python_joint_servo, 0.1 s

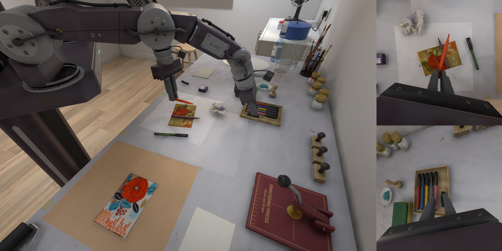R joints 9 84 36 5 33 -157, 697 -277 40, 46 -3 -89, -51 -82 -24, 23. L joints -40 51 94 8 25 -27, 401 -122 78, 8 -15 -98, -87 -50 0, 9. Torso joints 655. Camera 257 -728 482, 24 70 -68, 94 -34 -2
right.servo_j([0.157, 1.459, 0.636, 0.082, 0.571, -2.747])
right.gripper.move(0.023)
left.servo_j([-0.703, 0.899, 1.637, 0.147, 0.443, -0.475])
left.gripper.move(0.009)
torso.move(0.655)

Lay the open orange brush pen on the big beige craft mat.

right.servo_j([0.157, 1.415, 0.697, 0.084, 0.554, -2.751])
left.servo_j([-0.703, 0.898, 1.638, 0.147, 0.441, -0.475])
left.gripper.move(0.000)
